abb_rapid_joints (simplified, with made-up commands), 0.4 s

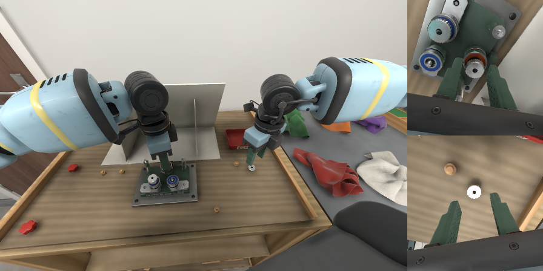R joints 149 59 -118 123 -79 80 44, 427 -278 938, 0 0 -100, 26 -97 0, 41. L joints 125 10 -89 88 96 -93 168, 496 -11 953, 0 0 -100, 100 0 0, 34. Torso joints 379. Base. Camera 204 -28 1288, 71 -25 -66, -33 -94 0
T_ROB_R: MoveAbsJ [148.5,58.9,-118.2,122.7,-78.9,80.2,44.1], v10, fine, tool0;
T_ROB_R: g_MoveTo 41.1;
T_ROB_L: MoveAbsJ [125.0,10.2,-88.7,87.6,95.5,-92.7,167.7], v10, fine, tool0;
T_ROB_L: g_MoveTo 34.1;
Set_torso [378.6];
Set_base [0.0,0.0,0.0];

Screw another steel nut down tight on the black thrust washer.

T_ROB_L: MoveAbsJ [125.0,10.2,-88.6,87.8,95.5,-92.7,167.4], v10, fine, tool0;
T_ROB_L: g_MoveTo 0.1;
Set_base [0.0,0.1,0.0];
